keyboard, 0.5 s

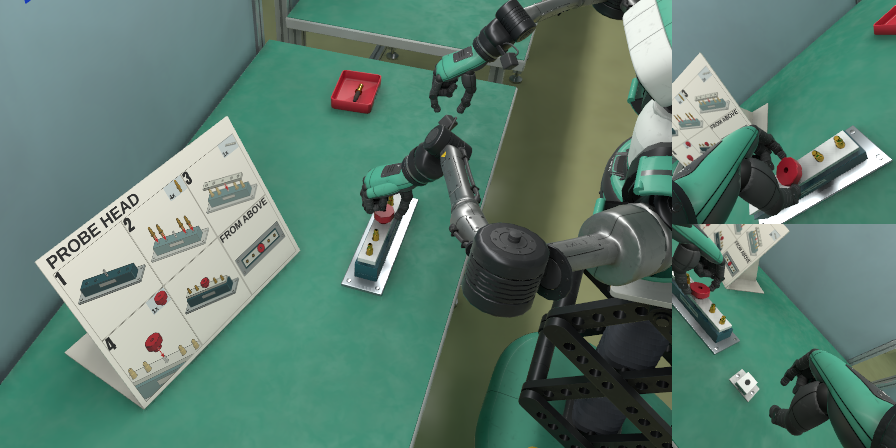R 238 893 1219, 0 100 0, -100 0 6, 19, tips 15 23 124, 15 71 126, 6 43 74, -10 41 66, -21 39 59. L 93 950 967, 0 100 0, 95 0 -33, 26, tips 17 -18 124, 15 -74 125, 6 -45 69, -10 -41 62, -22 -41 56. Base. Camera 1036, 0 71 70, 100 0 0

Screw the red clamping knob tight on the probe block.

R> x1 L> x20 thumb -5 -14 -3 index 4 14 -2
